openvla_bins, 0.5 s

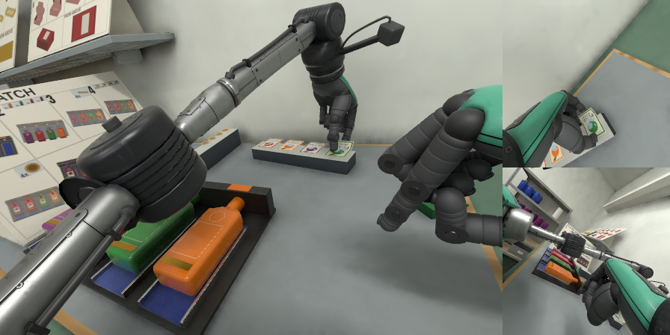R 109 38 178, -36 58 73, -70 -68 20, 0, tips 21 44 80, 18 47 124, 6 44 75, -10 40 67, -22 39 60. L 180 -49 482, -2 97 23, -65 16 -75, 24, tips 15 -20 124, 15 -75 125, 6 -43 74, -10 -40 66, -21 -39 59. Base. Head 29 7. Camera 254, -18 -88 -44

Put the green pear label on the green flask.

128 128 128 128 128 128 0 128 128 128 128 128 128 128 128 128 128 128 128 128 128 128 130 127 131 131 128 122 42 128 122 128 128 134 127 128 128 128 128 128 128 128 128 129 128 128 128 128 128
